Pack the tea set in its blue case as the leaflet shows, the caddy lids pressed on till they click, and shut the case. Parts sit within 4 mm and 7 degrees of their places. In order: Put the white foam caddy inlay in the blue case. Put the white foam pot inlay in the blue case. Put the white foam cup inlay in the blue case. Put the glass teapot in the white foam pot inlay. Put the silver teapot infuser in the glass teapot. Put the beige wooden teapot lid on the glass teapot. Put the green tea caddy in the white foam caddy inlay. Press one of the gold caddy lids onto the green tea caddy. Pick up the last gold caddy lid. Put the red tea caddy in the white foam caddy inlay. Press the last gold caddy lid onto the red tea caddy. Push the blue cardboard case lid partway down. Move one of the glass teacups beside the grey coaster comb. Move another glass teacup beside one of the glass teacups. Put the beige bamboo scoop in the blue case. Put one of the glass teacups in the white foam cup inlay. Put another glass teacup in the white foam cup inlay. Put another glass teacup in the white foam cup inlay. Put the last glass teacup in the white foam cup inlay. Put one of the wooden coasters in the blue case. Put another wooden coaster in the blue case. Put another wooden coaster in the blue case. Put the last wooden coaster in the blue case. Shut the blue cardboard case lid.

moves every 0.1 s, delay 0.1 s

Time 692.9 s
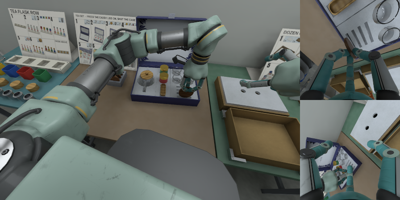C552 R596568323516563576484578439095t500444647i549528647m452528647e638523232 L546601341499600500510500599005t500515647i507496646m493496645e477554342 E522552

hold
hold
L497499500
hold
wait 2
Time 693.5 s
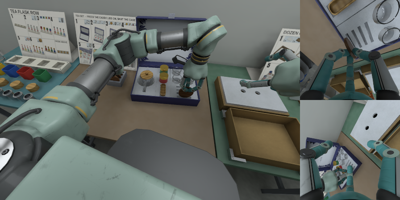C552 R596568323516563576484578439095t500444647i549528647m452528647e638523232 L545601341500600500511500599005t500515647i507496646m493496645e476554342 E522552

hold
L498499499502500500500
L498500499503500500500
L498500498504501499500
L498500498504501499500
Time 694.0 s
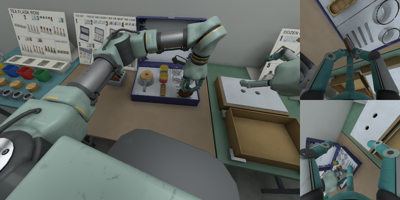C552 R596568323516563576484578439095t500444647i549528647m452528647e638523232 L545601341500600502511498599005t500515647i507496646m493496645e476554342 E522552

hold
L498500499502500500500
L498499499501500500500
hold
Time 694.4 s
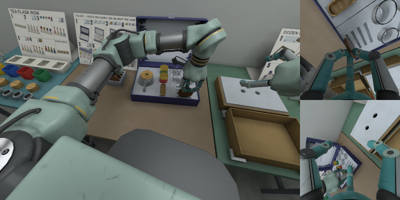C552 R596568323516563576484578439095t500444647i549528647m452528647e638523232 L545601340500600505511495599005t500515647i507496646m493496645e476555342 E522552

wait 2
L499499500
L500500500
L500502500
L499504500
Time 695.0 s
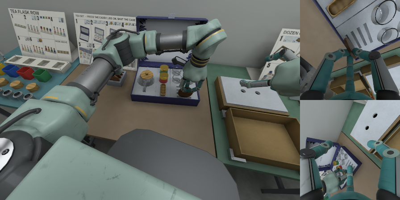C552 R596568323516563576484578439095t500444647i549528647m452528647e638523232 L545602341500600506512494599005t500515647i507496646m493496645e476555342 E522552

L499505500
L498505500e501510499
L498506499
L499506499
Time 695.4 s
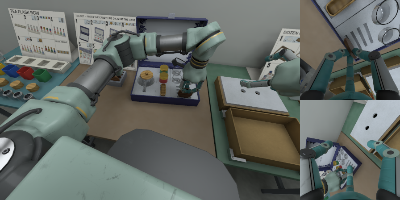C552 R596568323516563576484578439095t500444647i549528647m452528647e638523232 L545603341500600506512494599005t500515647i507496646m493496645e476556342 E522552

L499506499
L499506499
L499506499
L499506500
